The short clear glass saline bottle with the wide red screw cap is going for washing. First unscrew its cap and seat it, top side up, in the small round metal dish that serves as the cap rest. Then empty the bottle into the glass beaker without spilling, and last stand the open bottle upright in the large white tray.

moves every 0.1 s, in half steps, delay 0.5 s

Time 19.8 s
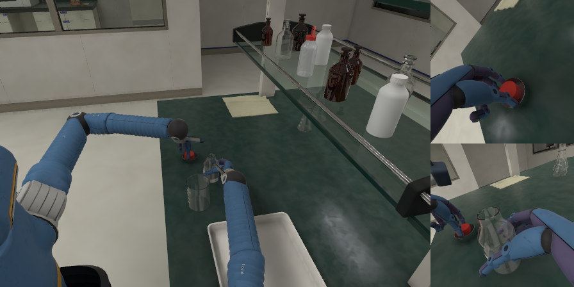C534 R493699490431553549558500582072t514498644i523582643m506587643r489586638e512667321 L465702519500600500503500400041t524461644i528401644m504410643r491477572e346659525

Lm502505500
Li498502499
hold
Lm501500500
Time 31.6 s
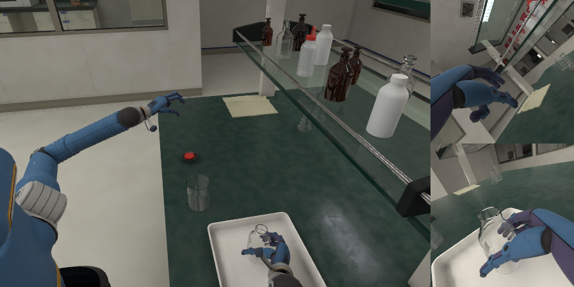C534 R532696391447553566578500563071t514499644i523583643m506588643r489587638e509675222 L454654541553565555455576453049t524461644i524397642m506396642r491477572e305693504

R499498497
hold
hold
Rt500514502i499489498m500495499r500497500
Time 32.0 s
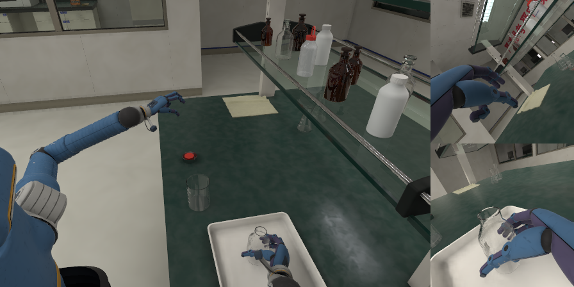C534 R531697391447553566578500563071t514499644i523583643m506588643r489587638e509676222 L454654541553565555455576453049t524461644i524397642m506396642r491477572e305693504

Rt500501500i499500500m500499500r500499500
Rt500498501i500501500m500501500r500501500
hold
Rt500503501i500501500m500501500r500501500
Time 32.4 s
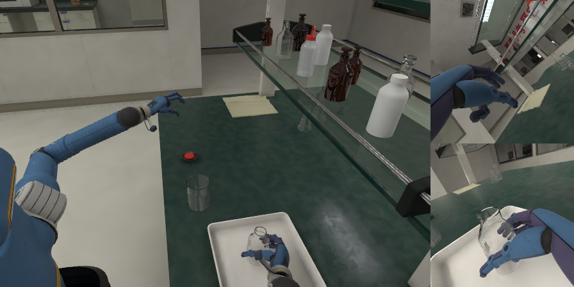C534 R531697391447553566578500563071t514499644i523583643m506588643r489587638e509676222 L454654541553565555455576453049t524461644i524397642m506396642r491477572e305693504

Rt500500499m500501500r500502500
Rt500494498i500505500m500505500r500505500
Rt501490498i500511499m500509499r500511500
Rt501481496i500516499m500511499r500512499
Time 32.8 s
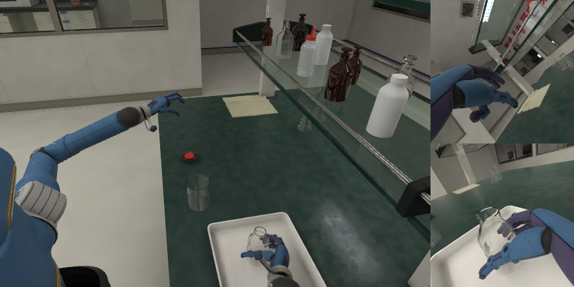C534 R532698391447554566578500563075t514497645i523585643m506589643r489588638e509676222 L454654541553565555455576453049t524461644i524397642m506396642r491477572e305693504

Rt500486497i500511499
hold
Rt500499500
Rt500502501
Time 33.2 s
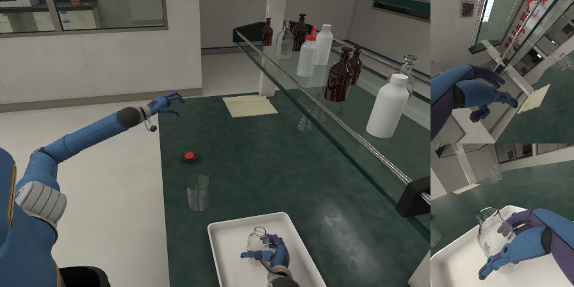C534 R531698391447553566578500563085t514492643i523590643m506594643r489593639e509676222 L454654541553565555455576453049t524461644i524397642m506396642r491477572e305693504

Rt500503500
R501494494r501500500
R505488489
R515478479
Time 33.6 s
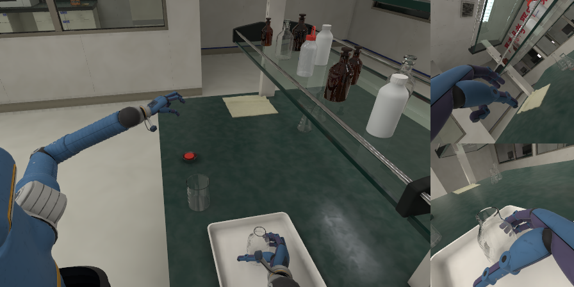C534 R532698391447553566578500563107t515479641i523601642m506601642r489602637e509676222 L454654541553565555455576453049t524461644i524397642m506396642r491477572e305693504

R526464466
R534452455e491486478
R538438447e490482475
R540428448e493480478
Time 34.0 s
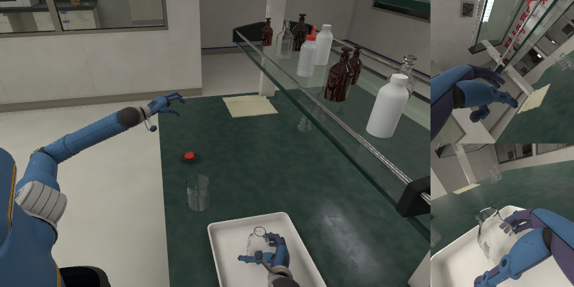C534 R532696390447553566578500563104t515482641i523601642m506602642r490602637e508676222 L454654541553565555455576453049t524461644i524397642m506396642r491477572e305693504

R535424453e495482484
R529422461e498476490
R525424468e499472493
R515442479
